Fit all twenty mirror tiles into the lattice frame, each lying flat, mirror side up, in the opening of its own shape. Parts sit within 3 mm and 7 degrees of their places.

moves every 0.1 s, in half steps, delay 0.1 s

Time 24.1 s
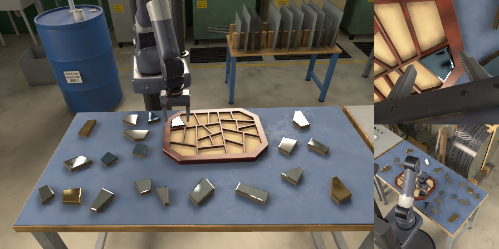C539 R484668466500600500400500505076e470534503

R453486516500554500500
R447494519500562500500
R445498519500566500500
R443498521500568500500
R443498521500566500500
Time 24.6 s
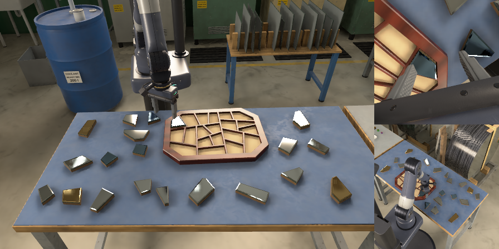C539 R471664470500600500416500555076e462530507

R441498521500566500500
R443500521500566502500
R443502523500566502500
R443504523500566502500
R443504523500566500500
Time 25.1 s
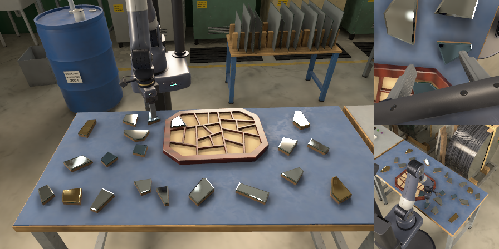C539 R456664476500600500466500594076e454528510

R443508521500566500500
R443510521500566500500
R451508519500558502500
R459508516500548502500
R469514512500538500500
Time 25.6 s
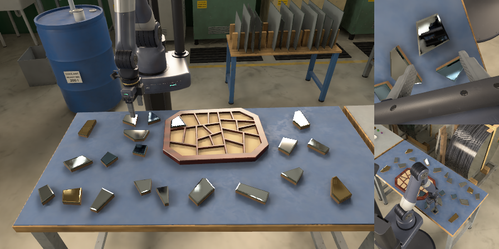C539 R441666481500600500527500596076e445528510

R476520509500528500500
R486518507500516502500
R492512504500508502500
R496506502500504500500
hold
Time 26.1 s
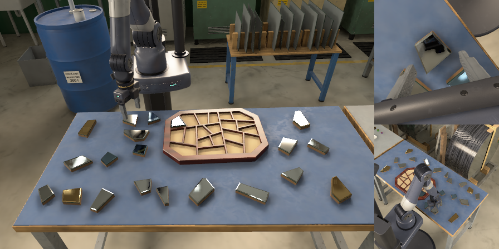C539 R435670483500600500548501588076e441530507

hold
R500498500
R500500500
R500512500
R498522498
R498526498
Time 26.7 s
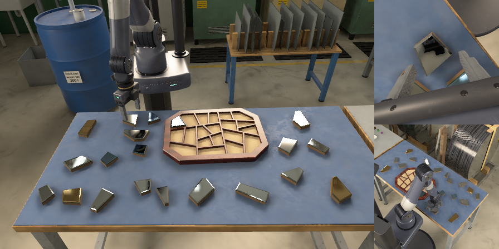C539 R435673483500600500549500587076e441531505

R498526500
R500520500
R500514502
hold
hold
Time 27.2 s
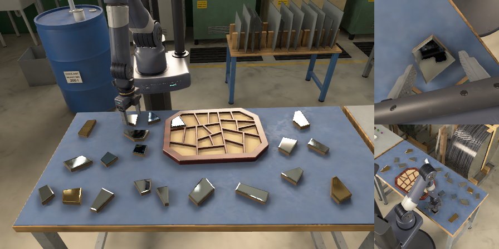C539 R435678483500600500549500587076e439536498

hold
R500500500500500500478
hold
hold
hold
hold
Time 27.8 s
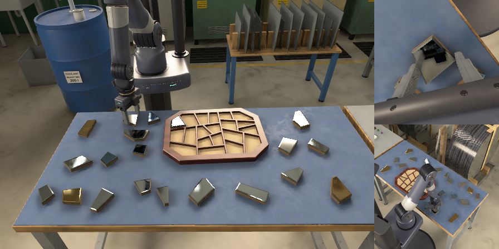C539 R435678483500600500549500587063e439536498

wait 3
R500486500
R500468500500502500500
R508442498500510500500
R522424491500520500500
R539432480500532500500
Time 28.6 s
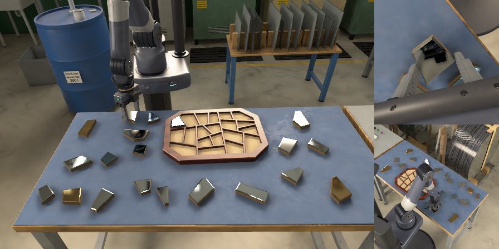C539 R436671483500600500552500586063e441531505

R553452471500546500500
R566476465500560498500
R576494458500568498500
R580500458500570498500
R580500462500572498500
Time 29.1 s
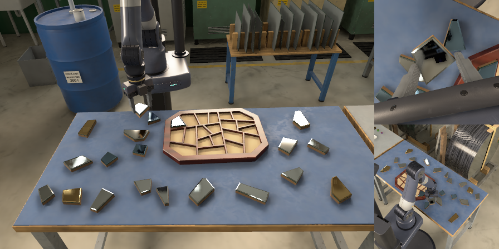C539 R451660474499600500585501552063e452526513

R582500460500574498500
R582500458500572498500
R582502458500574500500
R580504458500574500500
R580504456500574498500
